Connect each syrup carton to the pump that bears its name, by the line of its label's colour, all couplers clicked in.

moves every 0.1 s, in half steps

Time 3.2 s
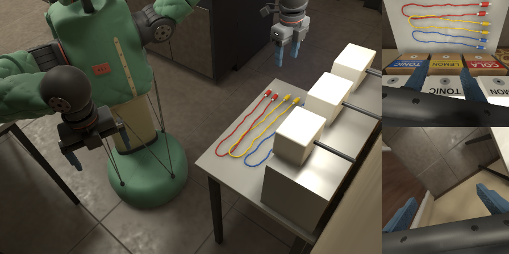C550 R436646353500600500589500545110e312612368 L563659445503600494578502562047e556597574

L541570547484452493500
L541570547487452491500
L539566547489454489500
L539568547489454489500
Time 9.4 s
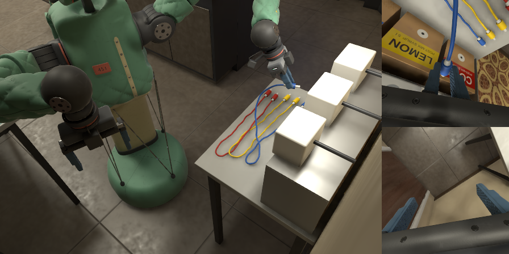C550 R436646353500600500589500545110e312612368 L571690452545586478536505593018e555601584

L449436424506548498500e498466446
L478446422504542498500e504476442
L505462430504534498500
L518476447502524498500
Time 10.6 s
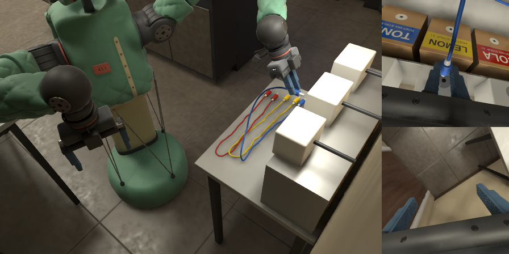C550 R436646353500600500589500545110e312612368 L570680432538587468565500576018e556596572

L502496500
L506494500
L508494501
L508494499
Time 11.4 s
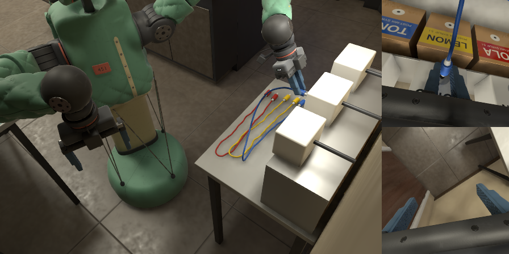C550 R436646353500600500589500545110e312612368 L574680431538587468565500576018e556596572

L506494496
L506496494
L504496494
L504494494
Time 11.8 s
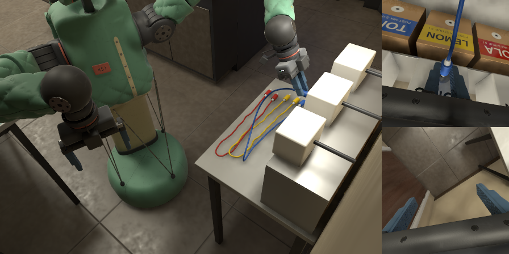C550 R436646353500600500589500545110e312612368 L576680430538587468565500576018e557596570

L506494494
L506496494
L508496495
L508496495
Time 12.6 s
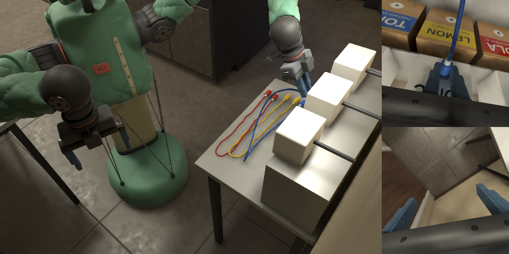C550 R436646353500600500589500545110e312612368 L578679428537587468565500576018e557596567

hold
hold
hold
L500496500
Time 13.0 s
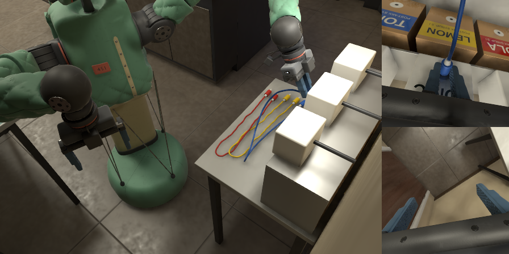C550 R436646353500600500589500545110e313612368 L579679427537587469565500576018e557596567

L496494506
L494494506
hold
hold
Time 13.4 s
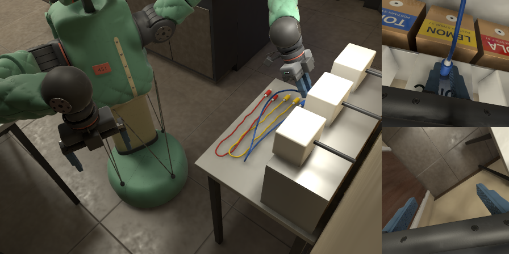C550 R436646353500600500589500545110e312612368 L579680427538587468565500576018e557596568

L494494506500500500514
hold
hold
hold
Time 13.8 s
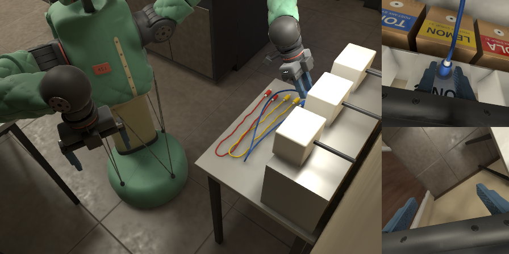C550 R436646353500600500589500545110e312612368 L578679428538587467565500576032e557596569

L491488507500498500495
L485474515500494500500
L477462536500484500500
L475458570500470500500
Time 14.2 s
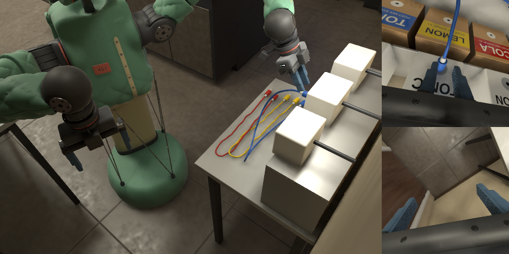C550 R436647353500600500589500545110e312612368 L575674434541587471558500582027e555594572

L481472595500458500500
L494496608500452500500
L506520609502450500500e478488532
L515534599502452500500e480488521
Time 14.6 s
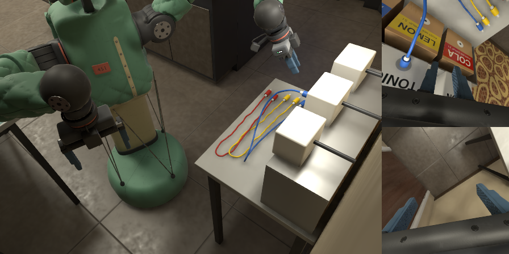C550 R436646353500600500589500545110e312612368 L575675456548587486527501596027e549593584

L517548591502450500500e489492509
L520560582502452500500
L525574572502450498500
L530586562502450500500
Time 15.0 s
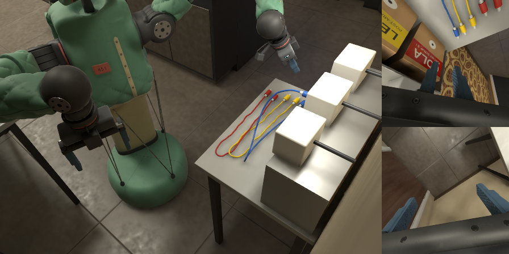C550 R436646353500600500589500545110e312613368 L580690472550587504491500600027e548593587

L531592548502454500500
L529598540500454500500
L528600526500454498500e549534433
L524598508500456500500e552538416
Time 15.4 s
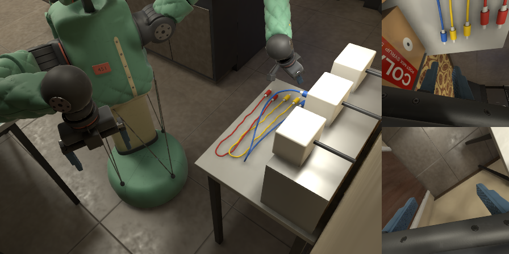C550 R436646353500600500589500545110e312612368 L587711479546587521458500591027e555598579

L519590493500460500500e551542409
L515578483500468500500
L509558481500476500500
L505540484500482500500
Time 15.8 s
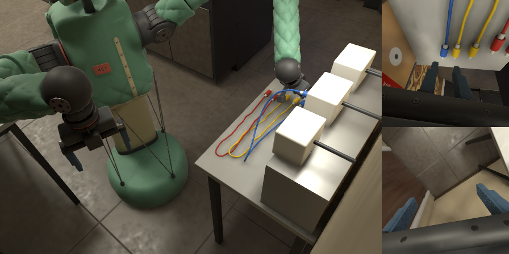C550 R436646353500600500589500545110e312612368 L591727475539587531439499579027e564606564

L503522492498490498500
L500508498
L496498500500500500500
hold
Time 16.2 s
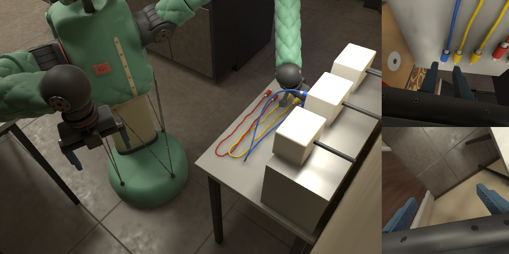C550 R436646353500600500589500545110e312612368 L591730474539586532436500577027e565608560

hold
hold
L507508509
L519522515
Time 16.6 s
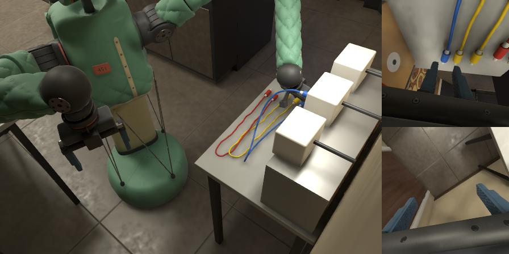C550 R436646353500600500589500545110e312612368 L592731475539586532437500577027e566608560

L527538520
L528544522
L523544518
L511536511498500500500
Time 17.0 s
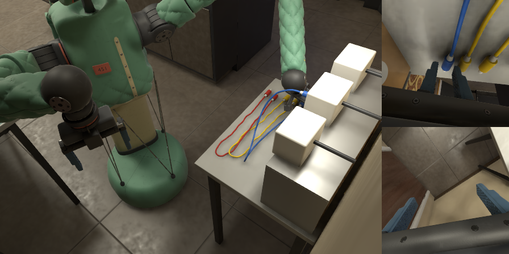C550 R436646353500600500589500545110e312612368 L598741478538587532437500577027e568614561

L504524506e510516479
L502514506
L500504502
hold
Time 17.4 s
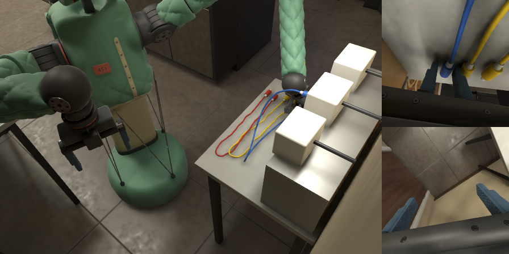C550 R436646353500600500589500545110e312613368 L599745479539587532437500577027e569616560

hold
L498496502500500500473
hold
hold
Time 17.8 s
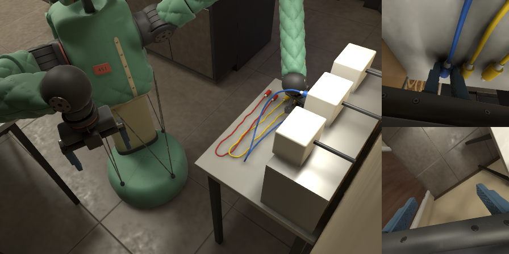C550 R436646353500600500589500545110e312613368 L599745479538587532437500577019e569616560

hold
hold
hold
hold
L492470497500506500500
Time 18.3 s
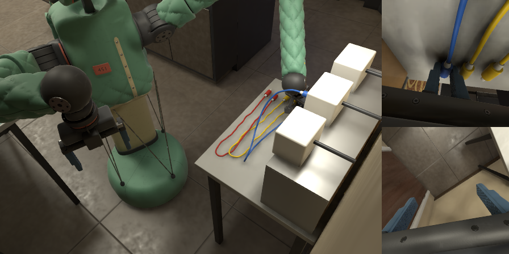C550 R436646353500600500589500545110e312613368 L598744479538587531437500578018e569616560

L482444493500512500500
L457428487500520498500
L427430487500528498500
L405444485500532500500e480460499
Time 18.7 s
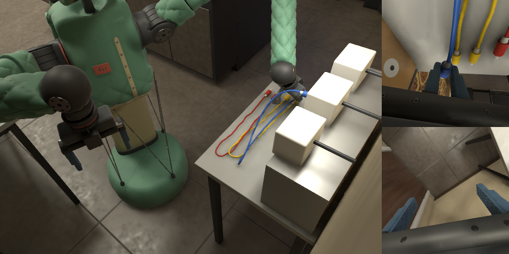C550 R436646353500600500589500545110e312613368 L587731476544586524451501587018e565609565

L393460484502534500500e485464487
L391468480502532500500e490472475
L392470472500532502500e490474469
L394468462500532502500e489472455
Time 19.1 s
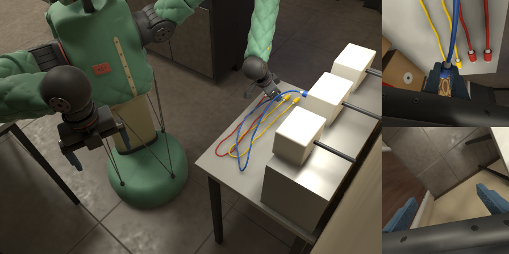C550 R436646353500600500589500545110e312612368 L565724471549586513474500596018e561601563

L397468453500532500500e490470439
L402468441500532500500e491470425
L411470429500532502500e488468415
L420472418500532502500
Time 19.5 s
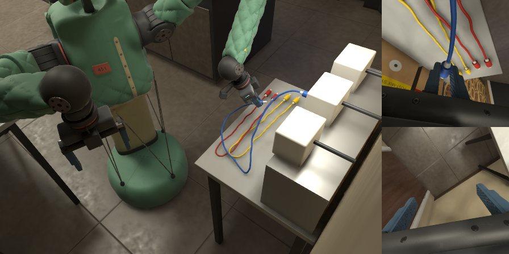C550 R436646353500600500589500545110e312612368 L545718457551586502497499600018e558593550

L429474407500534502500e498496410
L441478398498534502500e510518417
L456484393498534502500e520534419
L476490388498534500500e522540421
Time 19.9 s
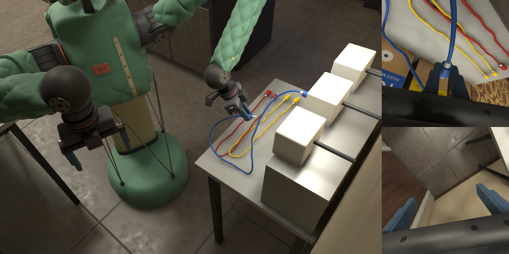C550 R436646353500600500589500545110e312612368 L534714435549587490522499597018e558594534

L492498381498534500500e525554426
L512506385498534502500e527560438
L528514386498534502500e519550437
L534528390498534500500e511538433
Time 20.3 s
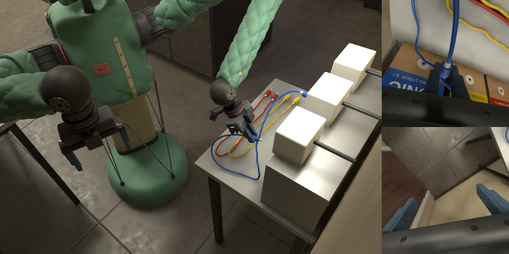C550 R436646353500600500589500545110e312612368 L537717411545587478545499589018e562603522

L531544402498534500500
L521556429498530500500
L513562461498524500500
L507554484498516500500
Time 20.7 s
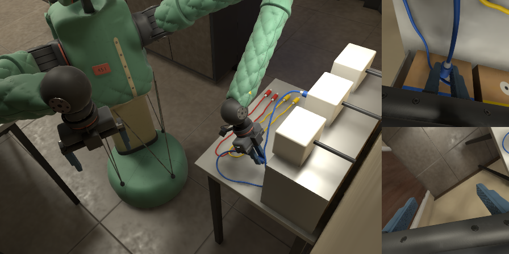C550 R436646353500600500589500545110e312612368 L541729398539587470562499578018e564610511

L502536496498510500500
L500518500
hold
hold
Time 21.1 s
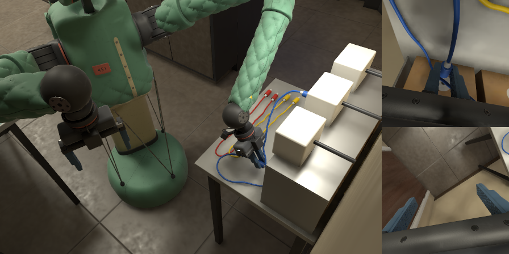C550 R436646353500600500589500545110e312612368 L541733398538586468565500576018e565613510

hold
hold
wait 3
L498498500
hold
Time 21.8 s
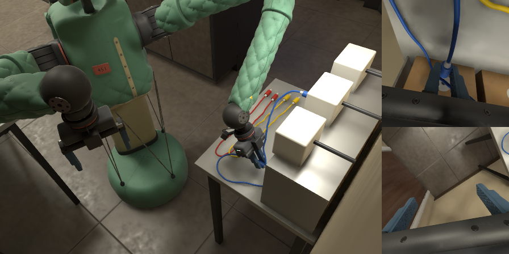C550 R436646353500600500589500545110e312612368 L541733398538587468564500576018e565613510

hold
L498496502
hold
L494496506502500502500
L477496516509500511500
L456496531517500519500
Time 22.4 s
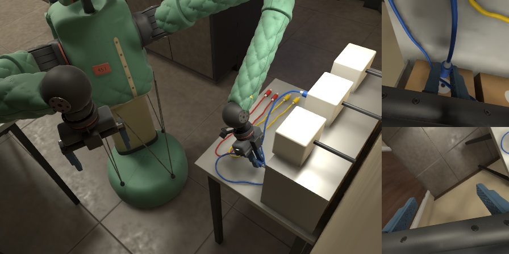C550 R436646353500600500589500545110e312612368 L538733400534590471564500576018e565613510

L435494545524500528500
L430482549526500530500
L449450534515500517500e499490516
L481424513500500500500
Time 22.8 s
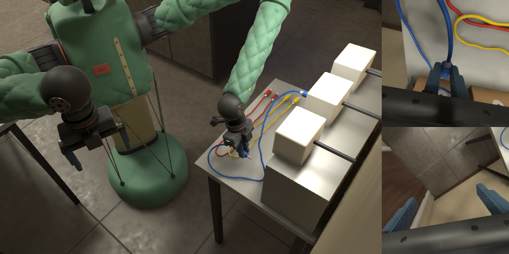C550 R436646353500600500589500545110e312612368 L527727407520596483565500576018e565610514

L515418491489500485500
L544432471481500479500
L565464457481500479500
L572494451485500481500
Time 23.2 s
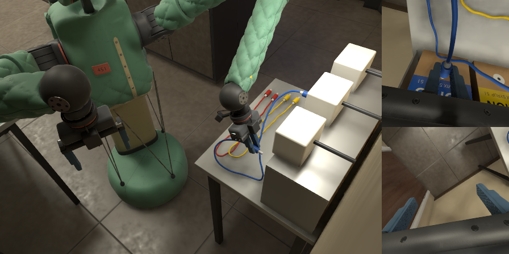C550 R436646353500600500589500545110e312612368 L537716401533590472565500576018e563605519

L559532464489500485500
L540556479491500489500e513540461
L518562495
L502552506
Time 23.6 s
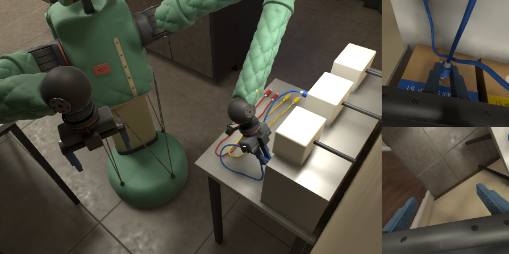C550 R436646353500600500589500545110e312612368 L545727397538587468564500576018e565610514

L493538508
L494524506
L496510502
L498502502
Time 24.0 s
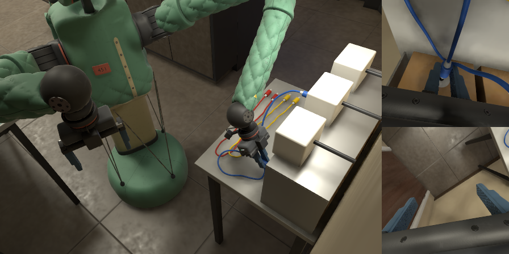C550 R436646353500600500589500545110e312612368 L544732397538587468565500576018e565613512

hold
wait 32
L500498500
L504498496
L506496494
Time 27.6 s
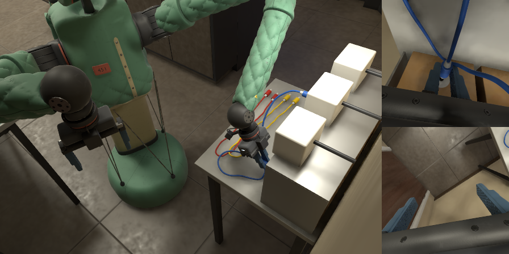C550 R436646353500600500589500545110e312612368 L545733397538587468565500576018e565613511

L507496492
L506496494
L506496494
L506496494
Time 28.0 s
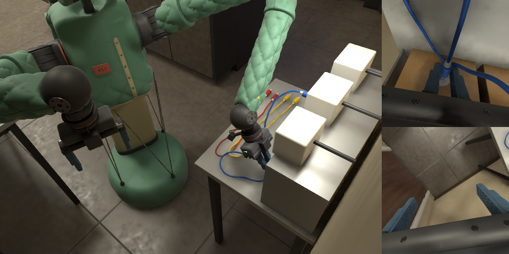C550 R436646353500600500589500545110e312612368 L547732395538587468565500576018e565613511

L506496494
L509496493
L509496493
L509496493
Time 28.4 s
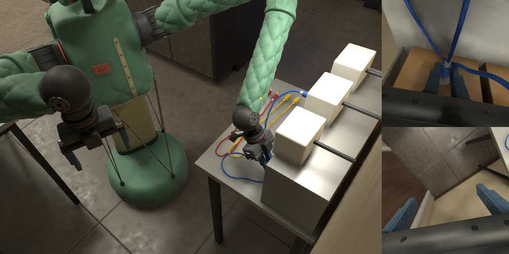C550 R436646353500600500589500545110e312612368 L548732394538587468565500576018e565614510

L511496493
L513496491
L515496489
L513496489
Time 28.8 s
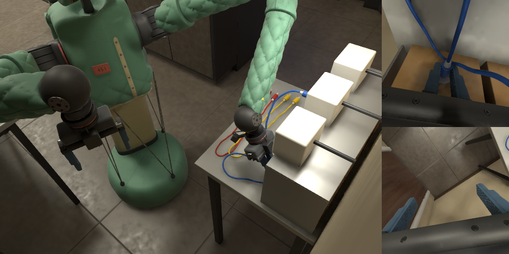C550 R436646353500600500589500545110e312612368 L550732393537587468565500576018e565614510

hold
hold
hold
L502496500
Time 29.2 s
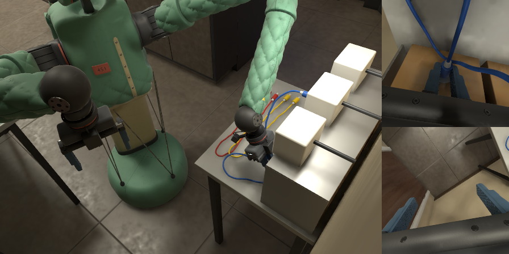C550 R436646353500600500589500545110e312612368 L550732393537587469565500576018e565614509

L496496504
L494496506
hold
hold
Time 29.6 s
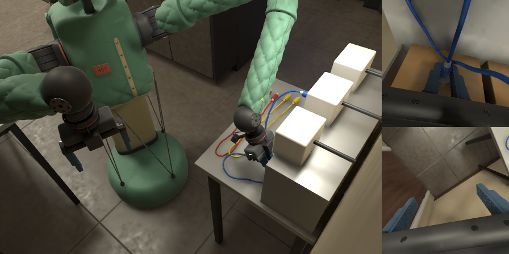C550 R436646353500600500589500545110e312612368 L550732393538586468565500576018e565613510

hold
L496496502500500500500
hold
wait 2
L498496502
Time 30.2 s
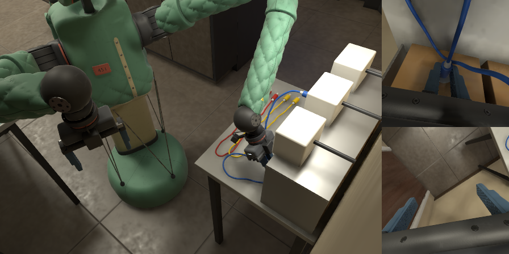C550 R436646353500600500589500545110e312612368 L550732393538586467565500576018e565614510

hold
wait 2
L498496502500500500514
hold
hold
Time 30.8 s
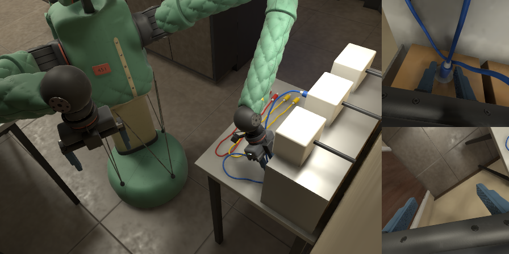C550 R436646353500600500589500545110e312612368 L550732393538587467565500576032e565614510

hold
L498496500500500500495
L489486507500496500500
L479468519500490500500
L465446536500478500500
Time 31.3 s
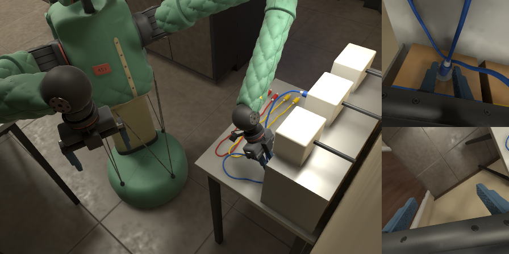C550 R436646353500600500589500545110e312612368 L548730394539587469562500578027e565612511

L454426555500464500500
L451422563500454498500
L455430567500450500500e482468501
L467446572502448500500e503502510
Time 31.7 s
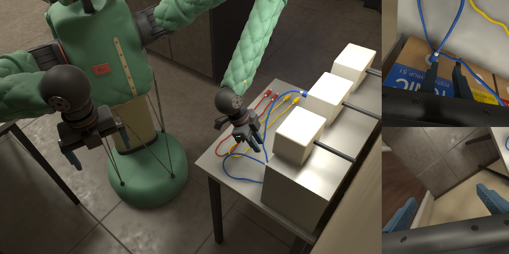C550 R436646353500600500589500545110e312612368 L539715407547586481536501593027e561603515

L482464581502448500500e513516517
L499486594502448500500e512512527
L514502607500448500500e513512541
L526518618500450500500e520524556
